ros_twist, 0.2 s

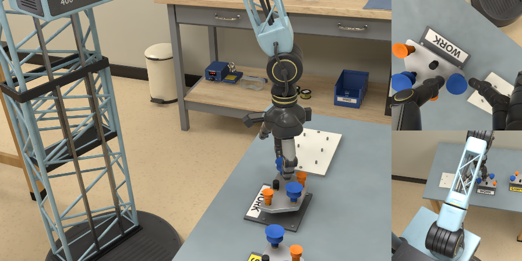R 686 170 948, 0 0 -100, -77 64 0, 50, tips 0 -38 175, 30 123 159, 0 35 178, -30 124 157. Camera 1327 -689 1709, -64 57 -52, 70 71 -8

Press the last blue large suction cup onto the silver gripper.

twist: {linear: {x: -0.004, y: -0.001, z: 0.019}, angular: {x: 0.00, y: 0.00, z: 0.00}}
gripper: {position: 0.050}
thumb: {thumb_x: 0.000, thumb_y: 0.000, thumb_z: 0.000}
index: {index_x: 0.000, index_y: 0.000, index_z: 0.000}
middle: {middle_x: 0.000, middle_y: 0.000, middle_z: 0.000}
ring: {ring_x: 0.000, ring_y: 0.000, ring_z: 0.000}
